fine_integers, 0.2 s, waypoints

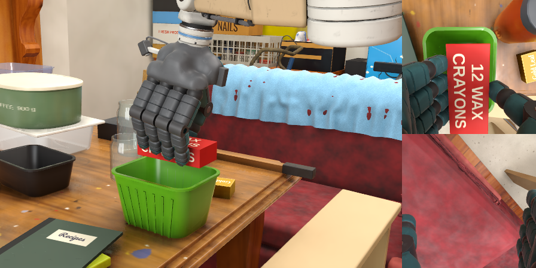R 662 -241 144, 0 0 -100, 0 100 0, 156, tips 0 -96 181, 43 93 184, 14 93 184, -14 93 184, -43 93 184. L 433 727 165, 13 13 -98, 72 -69 1, 53, tips 0 40 179, 43 -39 183, 14 -39 183, -14 -39 183, -43 -39 183. Camera -378 856 388, 95 -20 -25, -20 -98 3
66202,-24123,14399,12,-31391,31,15640,0,-9583,18063,4273,9286,18367,1424,9286,18367,-1424,9286,18367,-4273,9286,18367,43339,72731,16545,-28177,-12018,-2633,5315,0,3996,17926,4273,-3899,18337,1424,-3899,18337,-1424,-3899,18337,-4273,-3899,18337

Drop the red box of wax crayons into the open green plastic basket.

66247,-24136,14363,9,-31404,26,15640,0,-9581,18064,4273,9284,18368,1425,9284,18368,-1424,9284,18368,-4273,9284,18368,42691,74232,15660,-28102,-12006,-2639,3899,0,1958,17456,4273,-2856,18137,1424,-2856,18137,-1424,-2856,18137,-4273,-2856,18137
